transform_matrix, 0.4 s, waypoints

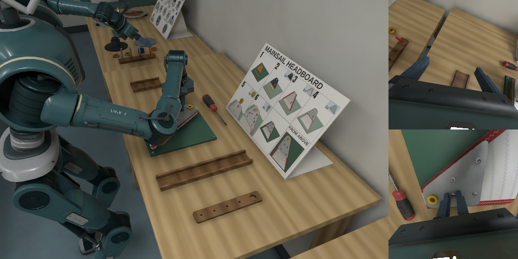R 471 -10 891, 0 1 -100, -99 -14 0, 16. L 446 365 1030, 70 11 -71, 15 -99 0, 110. Base. Camera 168 -885 1541, 30 71 -63, 92 -39 0
right matrix: 0.138 -0.990 -0.003 0.471 -0.990 -0.138 0.007 -0.010 -0.007 0.002 -1.000 0.891; gripper: 0.016
left matrix: 0.702 0.152 0.696 0.446 0.109 -0.988 0.106 0.365 0.704 0.002 -0.710 1.030; gripper: 0.110
base: 0.000 0.000 0.000

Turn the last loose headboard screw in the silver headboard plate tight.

right matrix: 0.863 -0.506 -0.004 0.470 -0.506 -0.863 0.010 -0.009 -0.009 -0.007 -1.000 0.890
left matrix: 0.702 0.152 0.696 0.446 0.109 -0.988 0.105 0.365 0.704 0.002 -0.710 1.030
